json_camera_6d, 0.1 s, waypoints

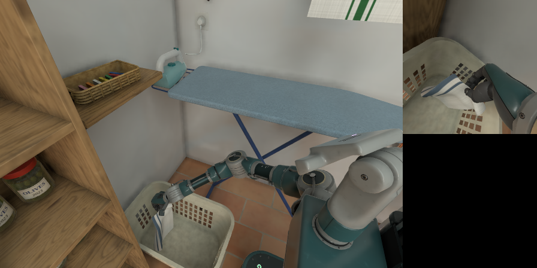R -220 408 1090, -1 78 63, -91 -27 31, 1, tips 16 42 123, 21 57 126, 4 58 125, -13 52 122, -27 53 110. Camera 1320, 0 -78 -63
{"arm": {"position": [-0.220, 0.408, 1.090], "rotation": [-0.412, 0.567, -0.713, -0.911, -0.267, 0.314], "gripper": 0.001, "thumb": [0.016, 0.042, 0.123], "index": [0.021, 0.057, 0.126], "middle": [0.004, 0.058, 0.125], "ring": [-0.013, 0.052, 0.122], "little": [-0.027, 0.053, 0.110]}}

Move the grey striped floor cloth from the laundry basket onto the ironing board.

{"arm": {"position": [-0.220, 0.400, 1.083], "rotation": [-0.416, 0.561, -0.716, -0.909, -0.268, 0.318], "gripper": 0.000, "thumb": [0.018, 0.061, 0.115], "index": [0.020, 0.043, 0.121], "middle": [0.004, 0.053, 0.123], "ring": [-0.013, 0.051, 0.122], "little": [-0.027, 0.054, 0.110]}}
